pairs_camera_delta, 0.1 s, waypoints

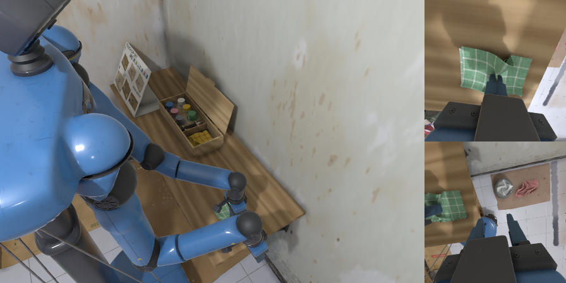R 146 375 989, 18 62 76, 50 60 -62, 50. L 90 305 1196, 1 71 70, 43 63 -65, 4. Base. Camera 1900, -1 -71 -71

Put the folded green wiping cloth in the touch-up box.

R: position x=+0 y=+0 z=+0 rotation rx=-0.2 ry=-0.1 rz=-0.2 | L: position x=-3 y=-42 z=-30 rotation rx=+0.2 ry=-0.1 rz=+0.2 grip=-4 | base forward=+0 left=+0 turn_left=+0.0
